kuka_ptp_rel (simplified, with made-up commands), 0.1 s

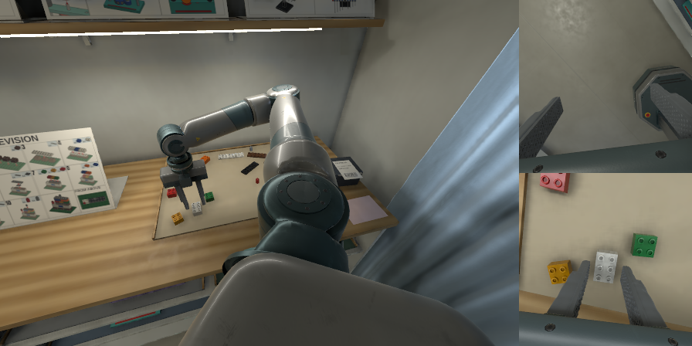R joints 87 79 -96 127 -96 83 -80, 430 -427 51, 0 0 -100, -79 -62 0, 46. L joints 142 63 -111 91 114 -115 29, 495 489 425, 0 0 -100, 0 -100 0, 128. Torso joints 626. Base. Head -72 41. Camera 79 -80 579, 23 -72 -66, -95 -30 0

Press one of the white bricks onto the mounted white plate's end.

R: PTP_REL {A1 -0.60, A2 -0.05, A3 -0.14, A4 0.08, A5 -0.57, A6 -0.50, A7 0.22}
